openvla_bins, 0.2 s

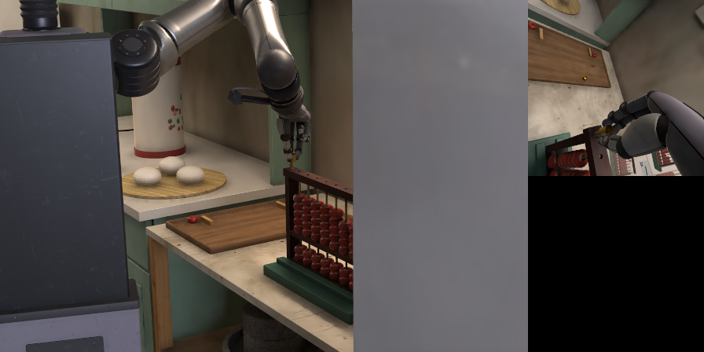R 53 -41 1679, 3 97 25, 38 -24 89, 7, tips 13 29 104, 20 48 106, 5 48 105, -9 36 47. Base. Camera 628, -3 -97 -25

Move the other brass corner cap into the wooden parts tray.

127 116 128 128 128 128 0 128 127 129 129 129 128 128 129 128 128 128 128 128 128 128
